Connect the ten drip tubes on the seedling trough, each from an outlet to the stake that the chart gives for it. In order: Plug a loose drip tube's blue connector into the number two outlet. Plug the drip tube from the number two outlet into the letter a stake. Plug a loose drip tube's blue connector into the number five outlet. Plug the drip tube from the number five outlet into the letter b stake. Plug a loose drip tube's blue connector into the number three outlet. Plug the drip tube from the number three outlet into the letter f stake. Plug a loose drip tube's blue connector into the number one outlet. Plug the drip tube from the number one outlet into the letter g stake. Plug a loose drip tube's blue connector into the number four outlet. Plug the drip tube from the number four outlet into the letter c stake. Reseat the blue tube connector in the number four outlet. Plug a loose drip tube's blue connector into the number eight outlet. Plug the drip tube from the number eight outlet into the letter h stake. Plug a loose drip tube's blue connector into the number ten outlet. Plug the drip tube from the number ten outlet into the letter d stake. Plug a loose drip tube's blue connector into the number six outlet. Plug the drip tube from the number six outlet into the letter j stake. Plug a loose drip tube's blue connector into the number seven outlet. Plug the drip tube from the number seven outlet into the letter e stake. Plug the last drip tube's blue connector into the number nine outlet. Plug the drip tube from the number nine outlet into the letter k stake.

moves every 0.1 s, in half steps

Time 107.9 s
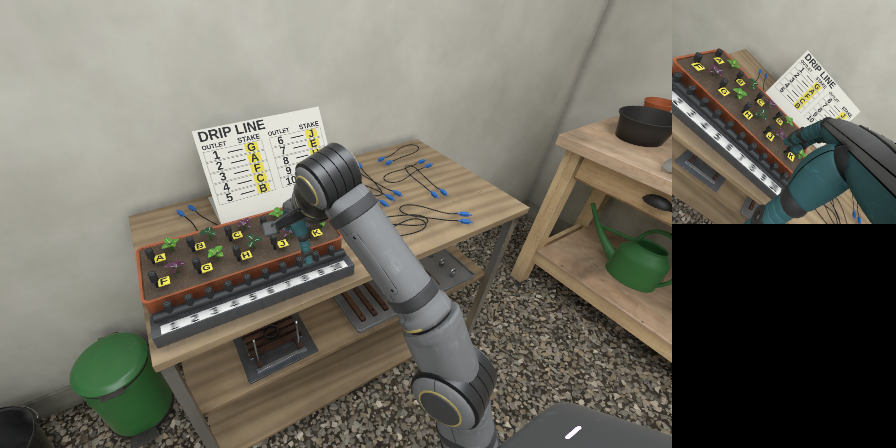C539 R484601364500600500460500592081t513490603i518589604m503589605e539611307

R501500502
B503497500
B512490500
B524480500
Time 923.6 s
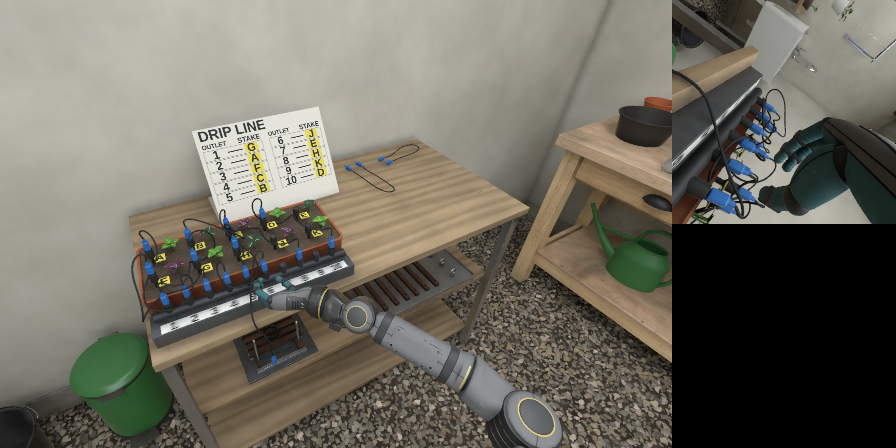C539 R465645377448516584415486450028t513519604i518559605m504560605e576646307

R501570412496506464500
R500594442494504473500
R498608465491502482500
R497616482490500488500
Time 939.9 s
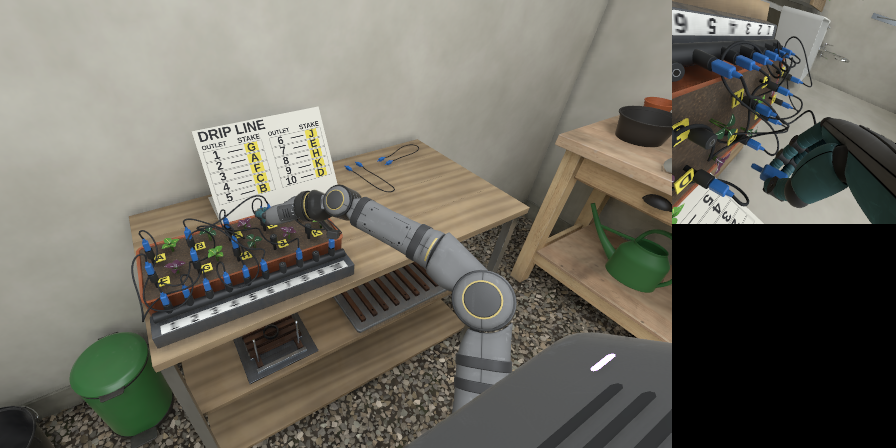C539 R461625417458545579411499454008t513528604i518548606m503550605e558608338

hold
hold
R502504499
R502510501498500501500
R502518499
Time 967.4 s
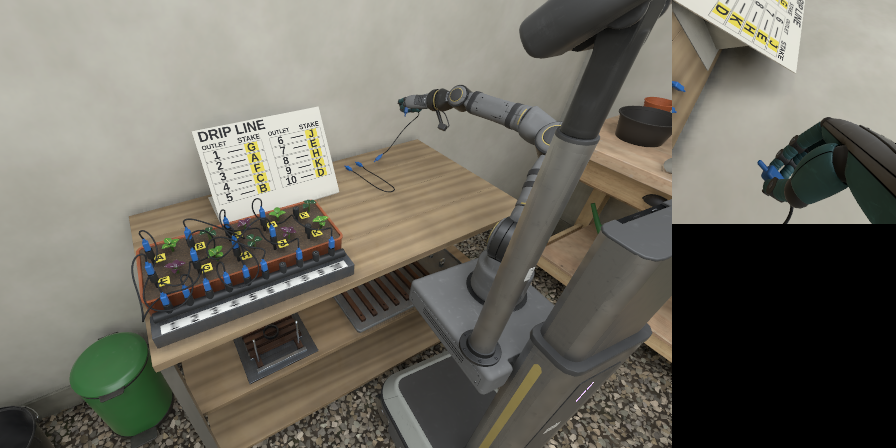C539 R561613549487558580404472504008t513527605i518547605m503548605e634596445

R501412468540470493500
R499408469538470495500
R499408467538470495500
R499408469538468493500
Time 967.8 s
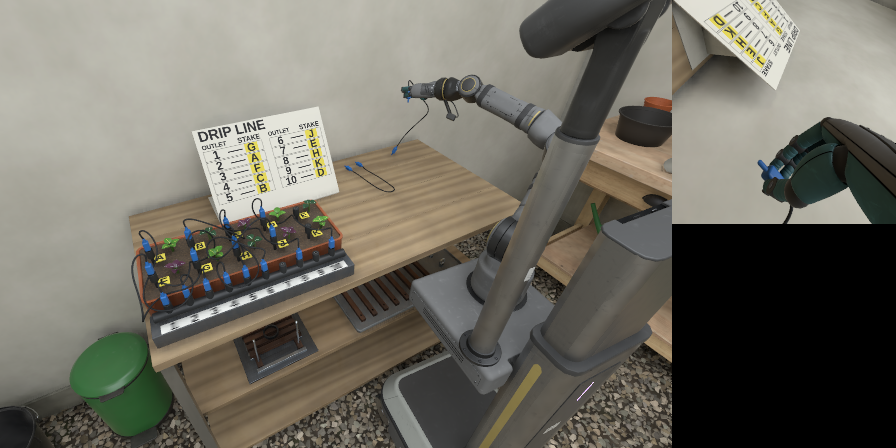C539 R561598544474539588404478481008t513527605i518547605m503548605e640600445

R497408470540468493500
R496408472540468493500
R496408472538470493500
R497412474536472494500
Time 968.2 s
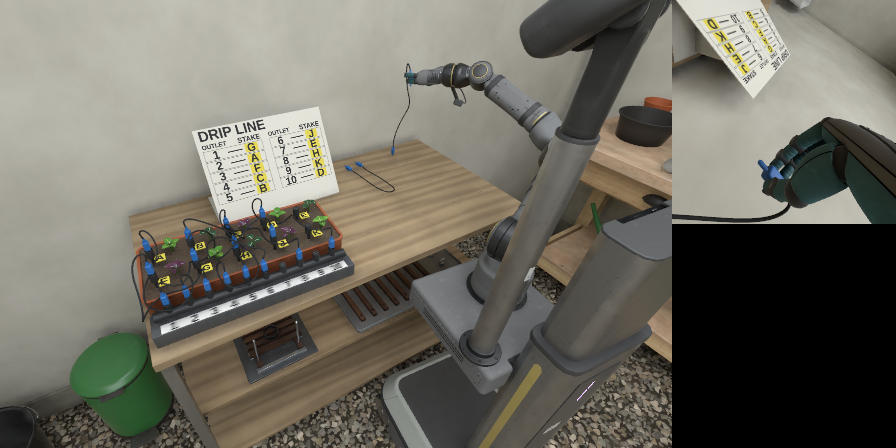C539 R560583539460523589408488462008t513527605i518547605m503548605e641604447

R497418476534474494500
R498432480528478496500
R498446486522482498500
R499466490514488498500
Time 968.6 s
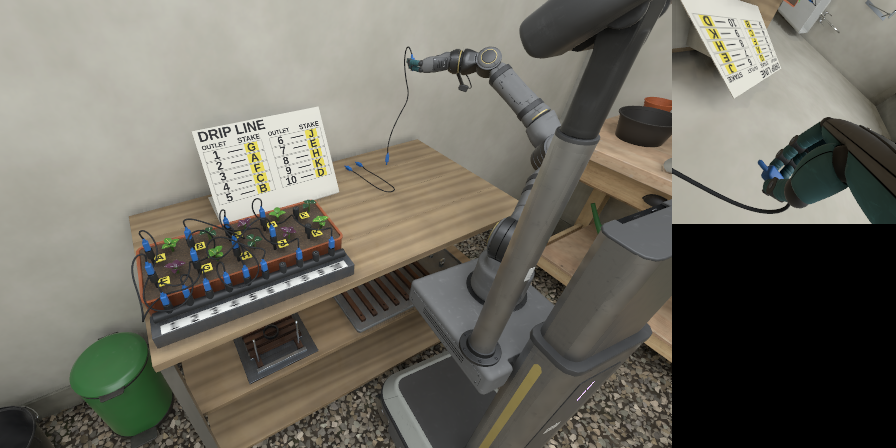C539 R559572536450510586413497450008t513527605i518547605m503548605e638605450

R498480494
Rt501517494i499489495m500495498
hold
hold
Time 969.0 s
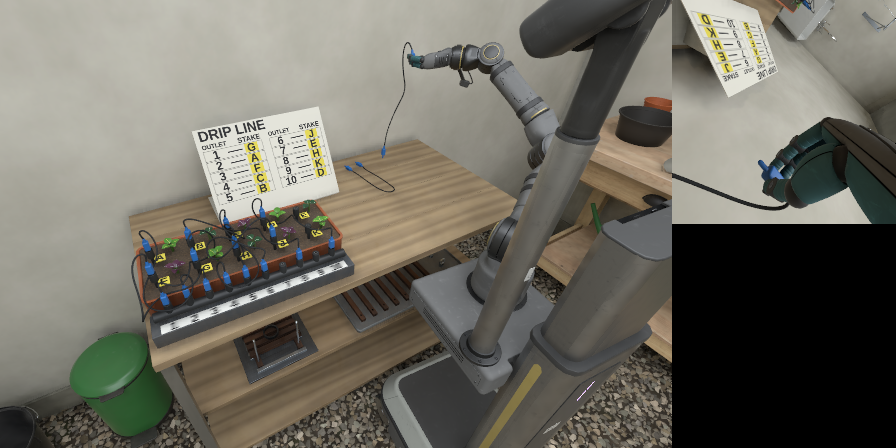C539 R559569535448508585415500447008t512527605i518547605m503548605e636605451

hold
hold
hold
hold
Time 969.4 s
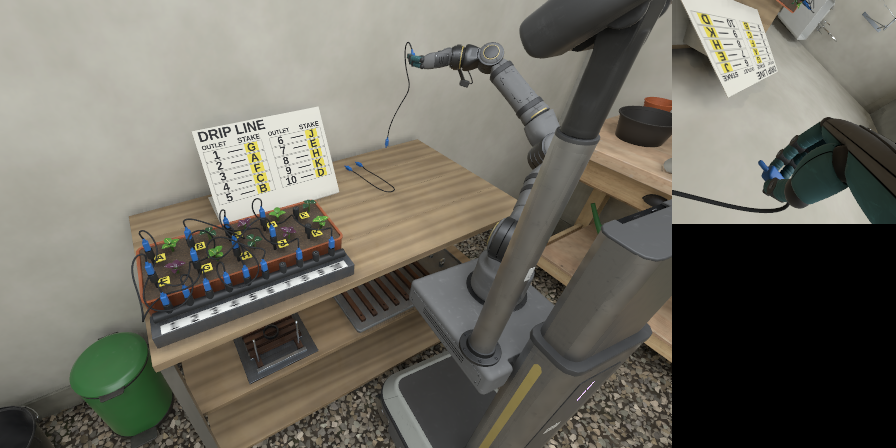C539 R559569535448508585415500447008t512527605i518547605m503548605e636605451

hold
hold
hold
hold
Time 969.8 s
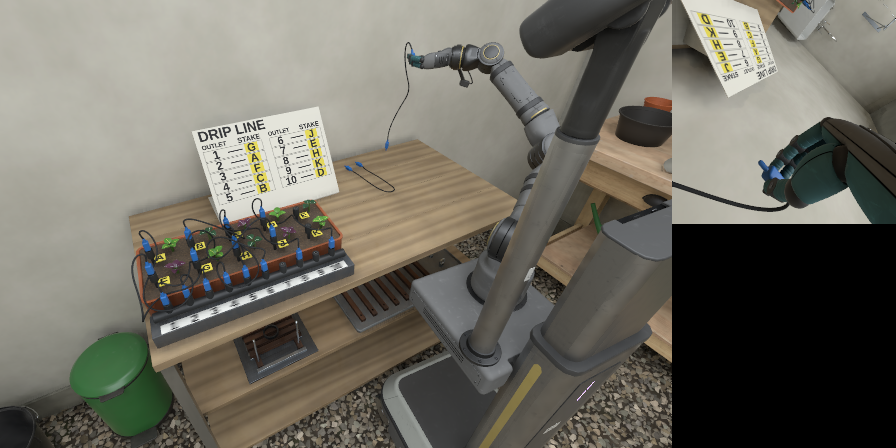C539 R559569535448508585415499447008t512527605i518547605m503548605e637605451

hold
hold
hold
hold
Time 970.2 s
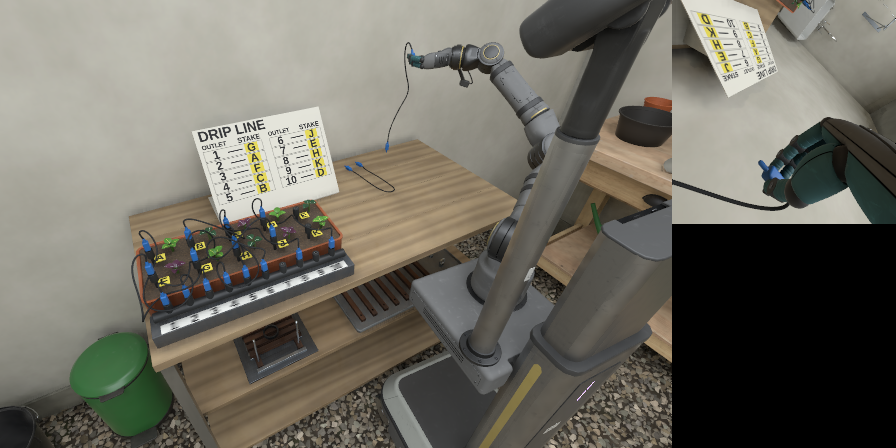C539 R559569535448508585415499447008t512527605i518547605m503548605e636605451

hold
hold
hold
hold
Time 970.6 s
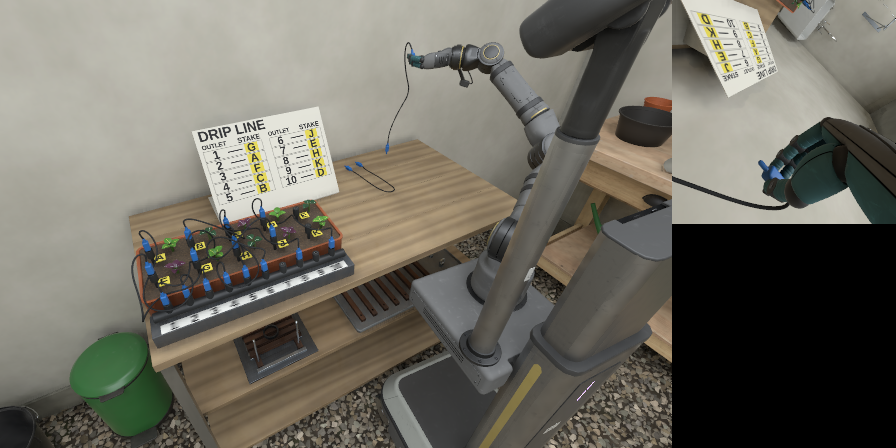C539 R559569535448508585415499447008t512527605i518547605m503548605e636605451

hold
hold
hold
hold
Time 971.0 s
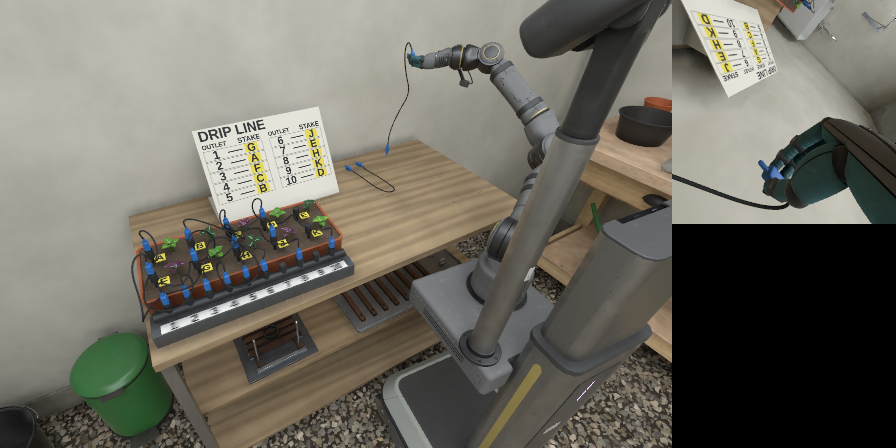C539 R559569535448508585415499447008t512527605i518547605m503548605e636605451

hold
hold
hold
hold
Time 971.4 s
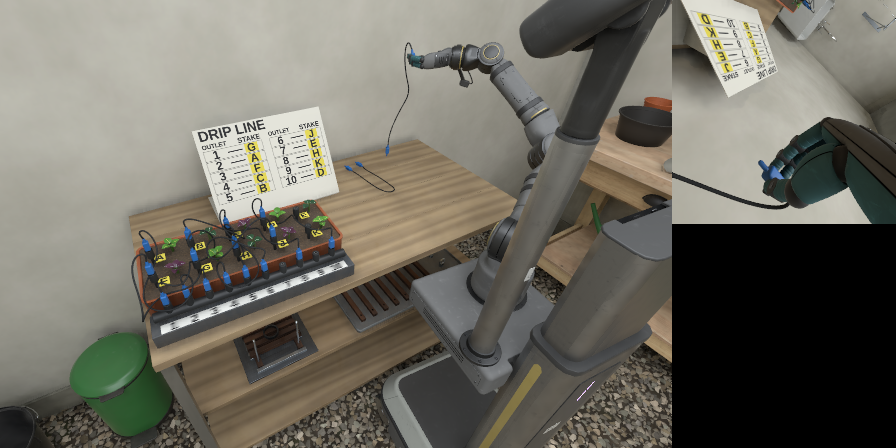C539 R559569535448508585415499447008t512527605i518547605m503548605e637605451

hold
hold
hold
hold
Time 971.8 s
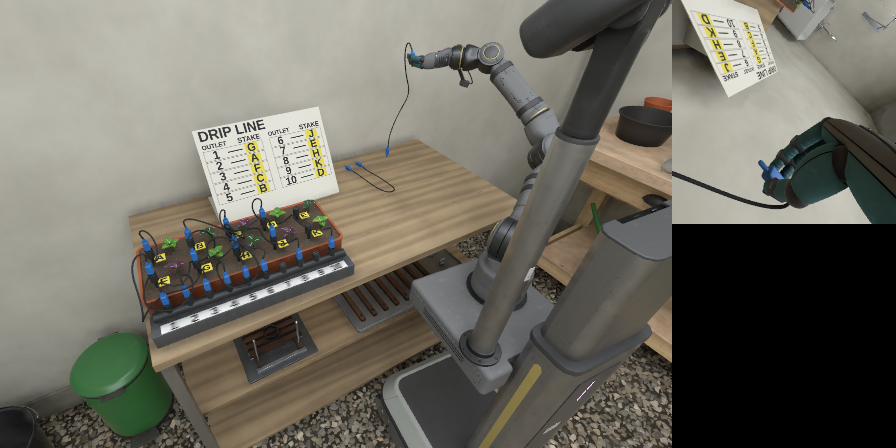C539 R559569535448508585415499447008t512527605i518547605m503548605e637605451

hold
hold
hold
hold
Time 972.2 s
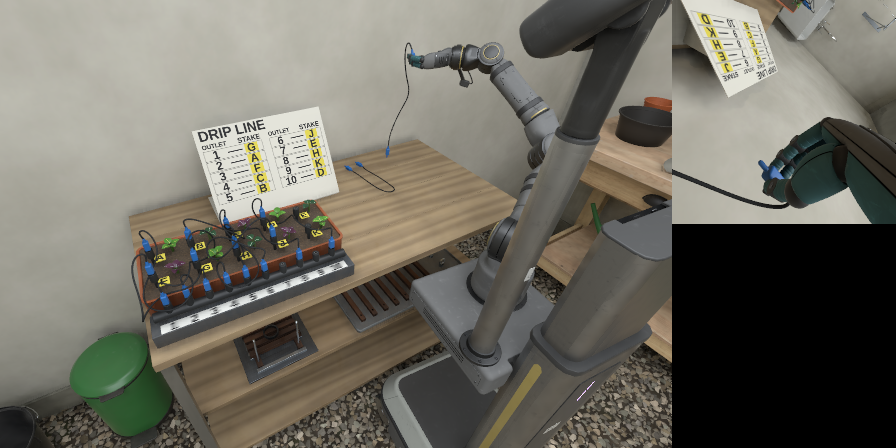C539 R559569535448508585415499447008t512527605i518547605m503548605e637605451

hold
hold
hold
hold
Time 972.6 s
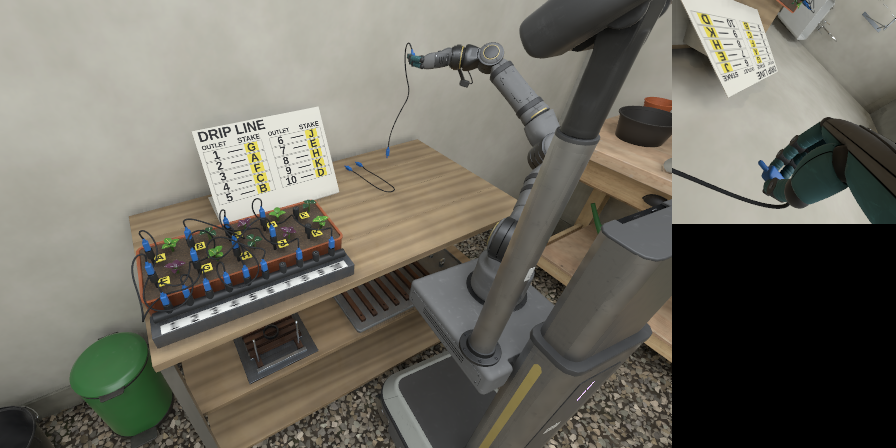C539 R559569535448508585415499447008t512527605i518547605m503548605e637605451

hold
hold
hold
hold
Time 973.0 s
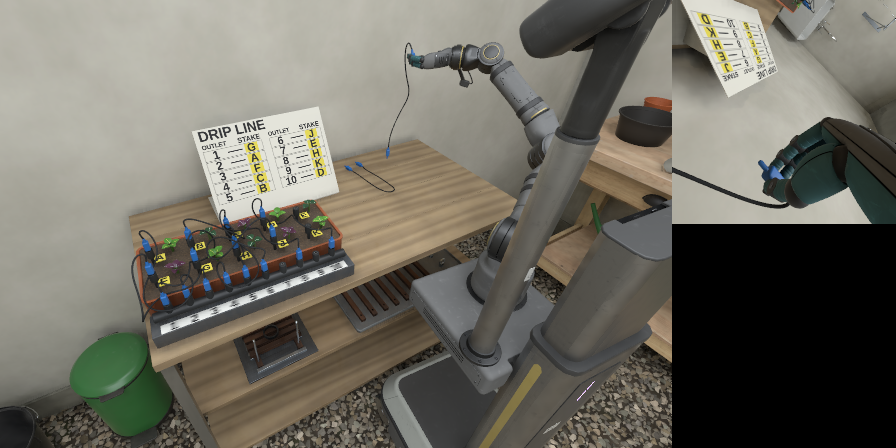C539 R559569535448508585415499447008t512527605i518547605m503548605e637605451

hold
hold
hold
hold
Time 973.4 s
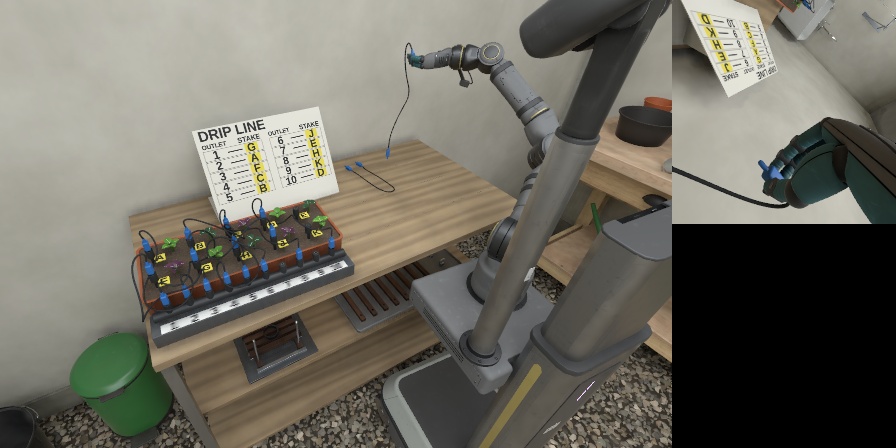C539 R559569535448508585415499447008t512527605i518547605m503548605e637605451

hold
hold
B499501500
B494503500
R500500500502500499500 B487506500
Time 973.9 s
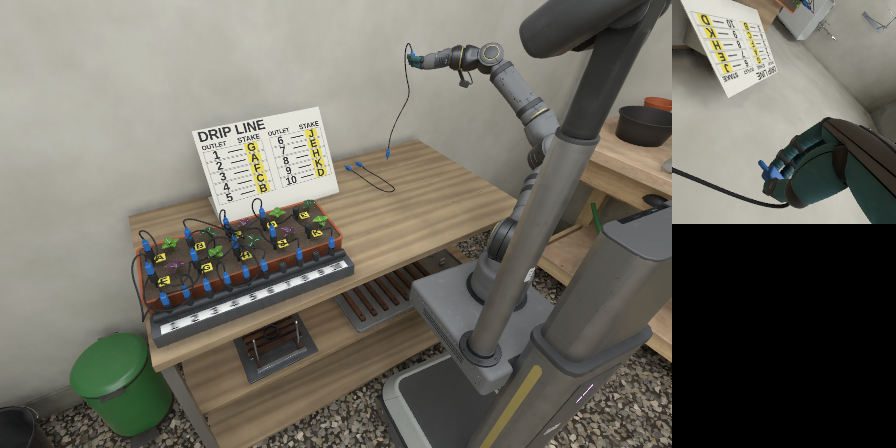C539 R559569535448508585415499447008t512527605i518547605m503548605e636605450

B479510500
B471514500
B463518500
B457521501
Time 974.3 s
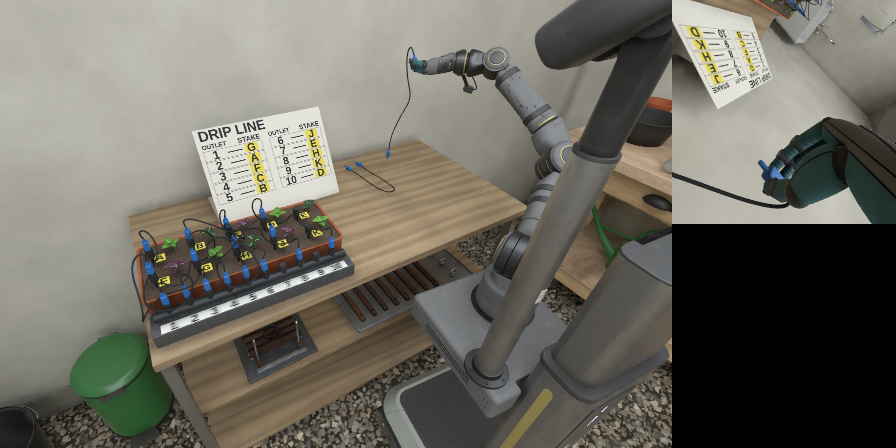C539 R558570520448507585415500447008t512527605i518547605m503548605e636605438

B451524501
B446526500
B440529500
B437531500
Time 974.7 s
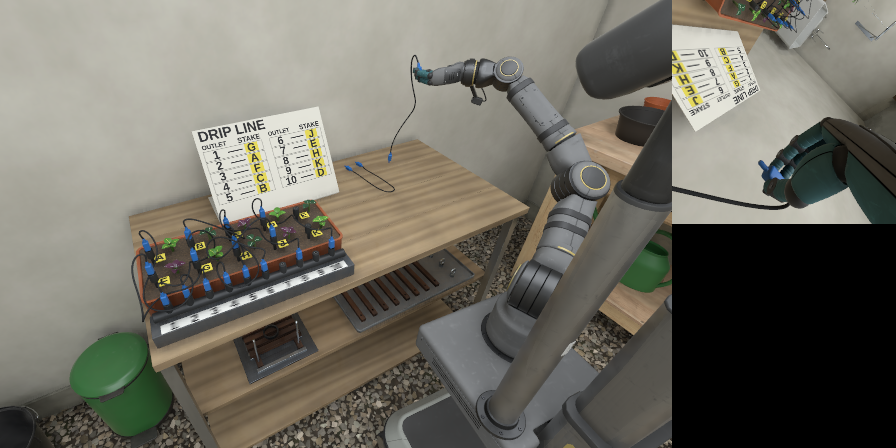C539 R557569499447507585415500447008t512527605i518547605m503548605e635605415

B433533501
B431533501
R500498500 B430534501
B430534500
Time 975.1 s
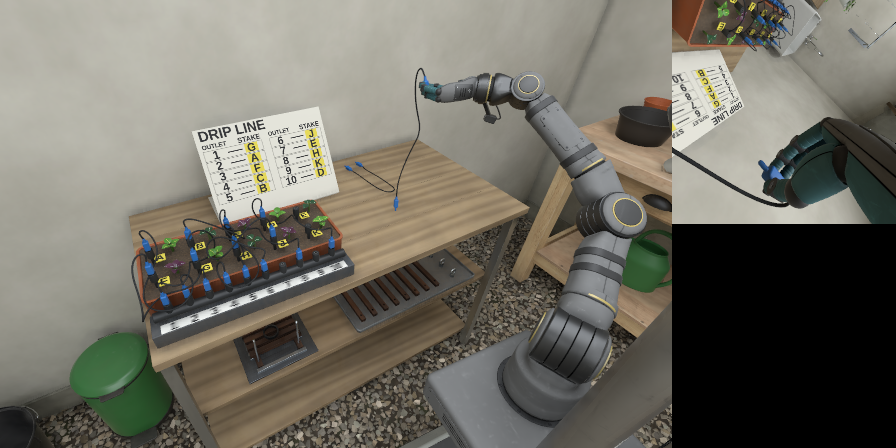C539 R555569465447507585415500447008t512527605i518547605m503548605e633605385

B430534500
B431533500
B434532501
B438531501
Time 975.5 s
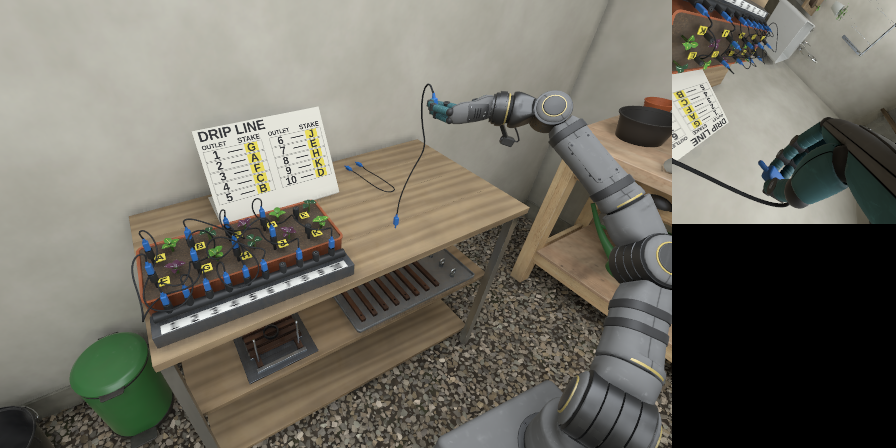C539 R554569435447507585415500447008t512527605i518547605m503548605e632605355

B442529500
B446526500
B452523500
B458520501
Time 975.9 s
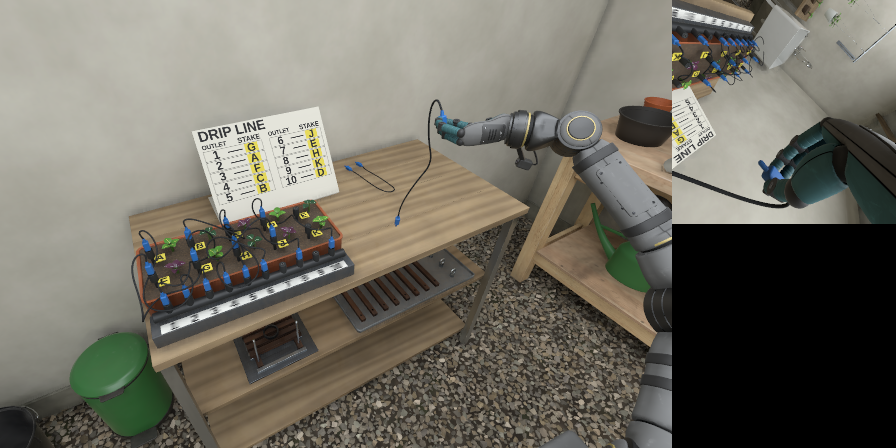C539 R553569412447507585415500447008t512527605i518547605m503548605e631605331

B465517500
B472514500
B480510500
Rt500517494i499489496m501494497 B488506500
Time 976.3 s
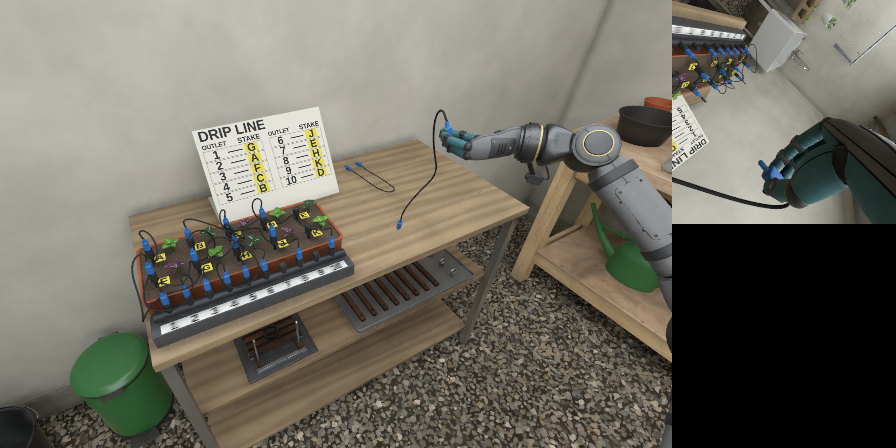C539 R552569400447507585415500447008t512527605i518547605m503548605e630605318

B495504500
B499510500
B500524500
B499540500
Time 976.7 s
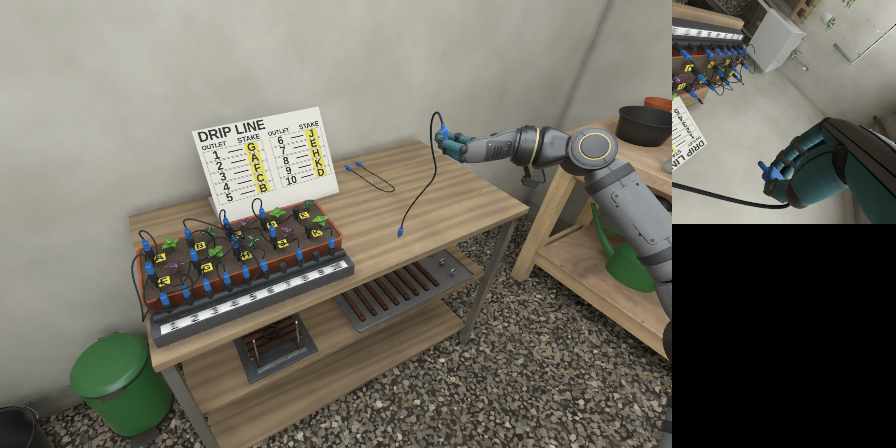C539 R548569398447507585415500447008t511527604i517547605m504548605e627605315

B498553500
R495500497500500500500 B498560500
B499563500
B499561500
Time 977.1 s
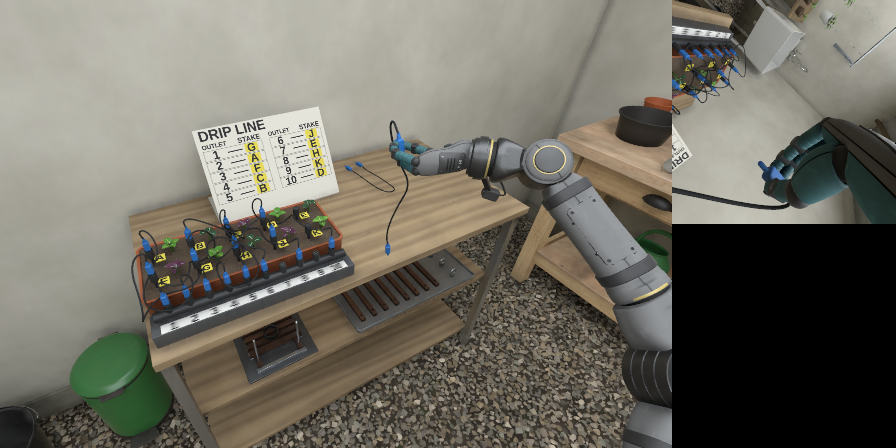C539 R525569387447507585415500447008t511527604i517547605m504548605e606605305

B498555500
B498544500
R504498501 B499530500
hold
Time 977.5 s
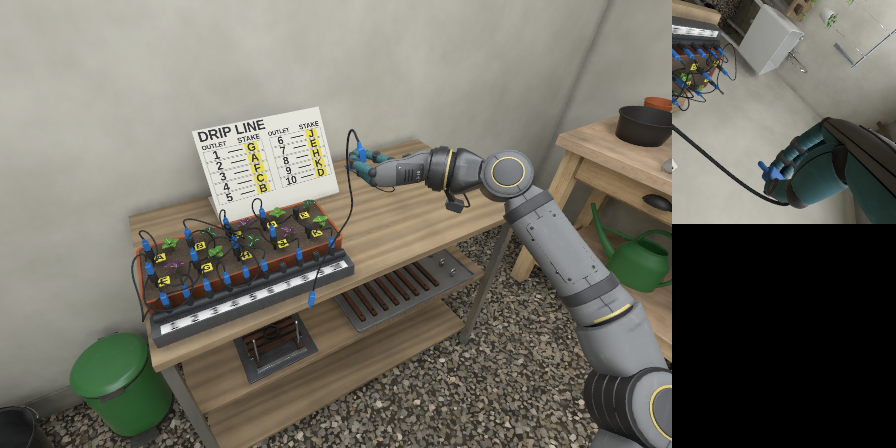C539 R510569380447507585415500447008t511527604i517547605m504548605e590605297

hold
hold
Rt502517495m500494498
hold
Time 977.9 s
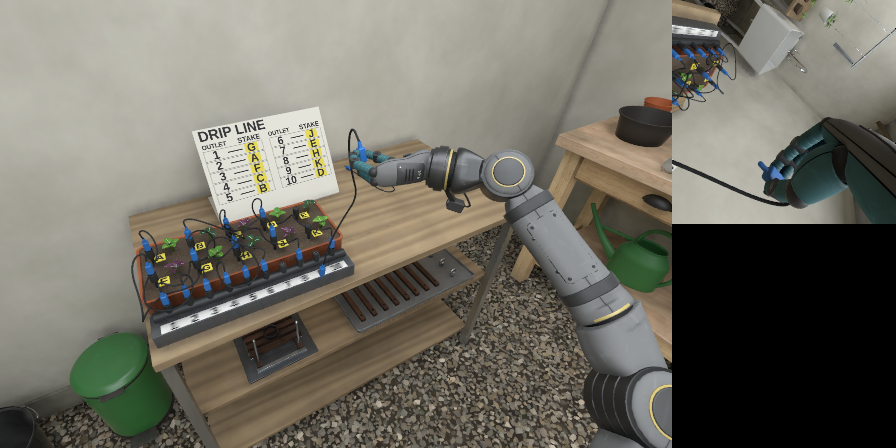C539 R511569380447507585415500447008t511527605i517547605m504549605e589605297

hold
hold
hold
hold
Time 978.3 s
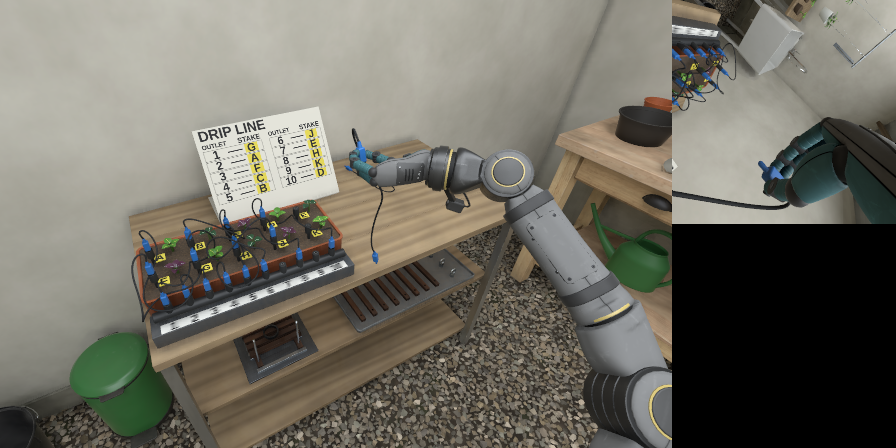C539 R511569380447507585415500447008t511527605i517547605m504548606e589605297

R494506493
R485512486
R473522472
R462530461
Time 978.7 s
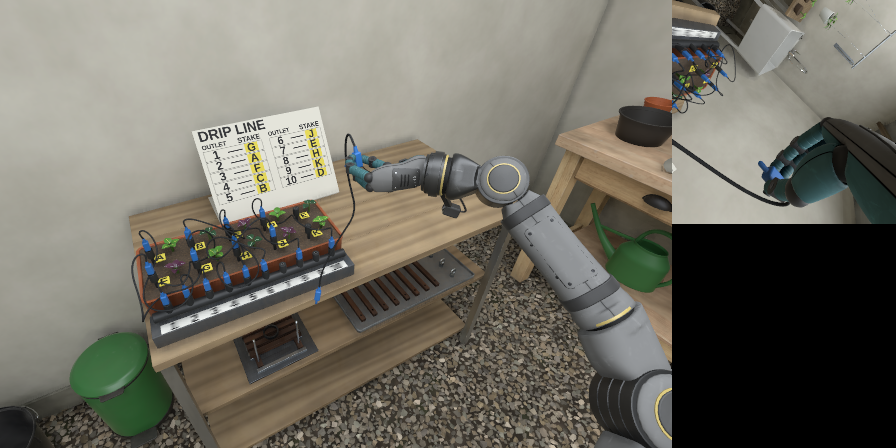C539 R509571379447507585415500447008t511527605i517547605m504549606e591605296

R451538454
R443542448
R443542446t503517494
R447540449
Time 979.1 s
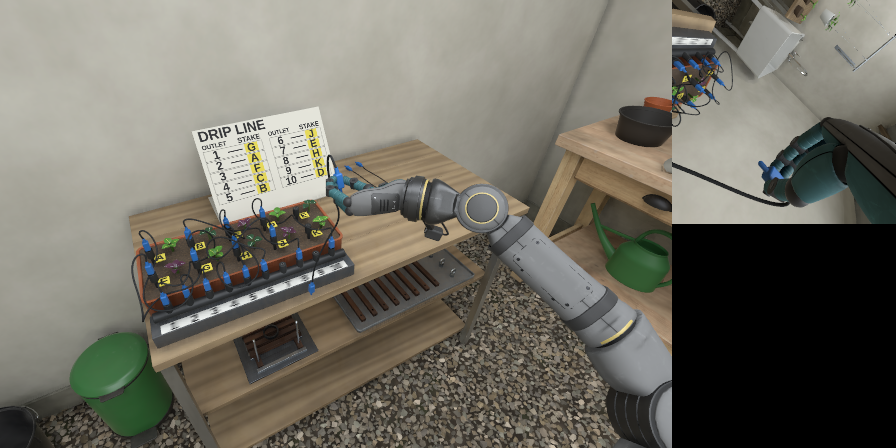C539 R501577371447507585415500447008t512527605i517547605m504548606e594605293

R456534457
R467528466
R479518477
hold
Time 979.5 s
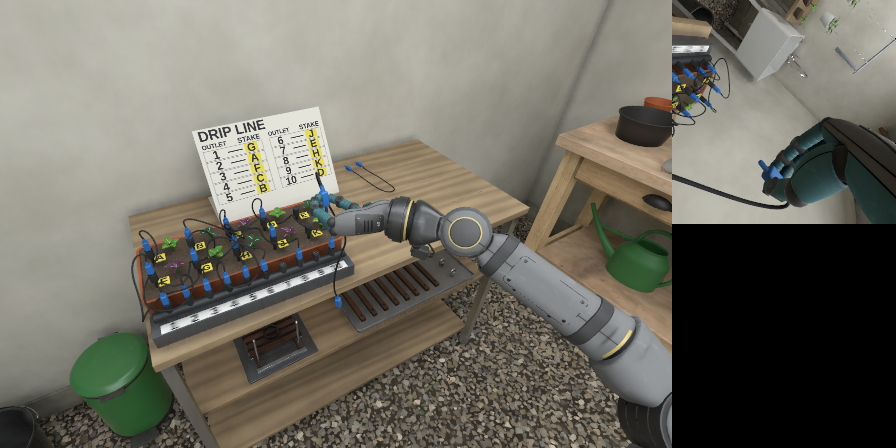C539 R496581365447507585415500447008t512527605i517547605m504548605e596604291

hold
hold
hold
hold
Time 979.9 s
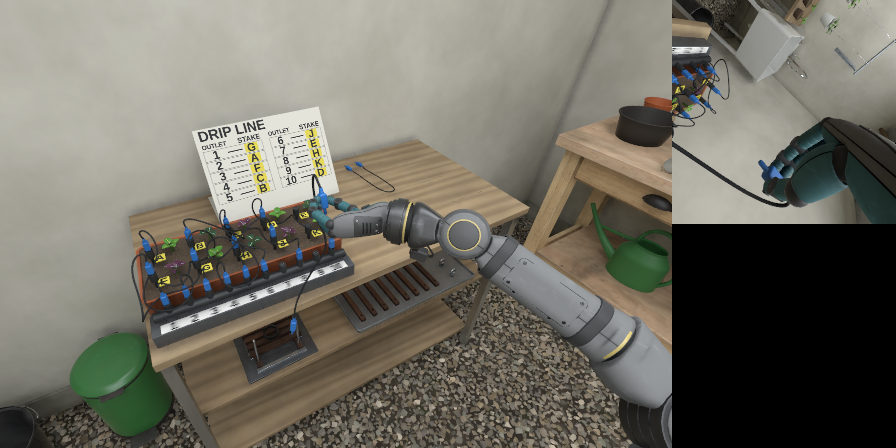C539 R495582365447507585415500447008t512527605i517547605m504548605e596604291

hold
R500510500e500510500
R500528500e500528500
R500548500e502546499
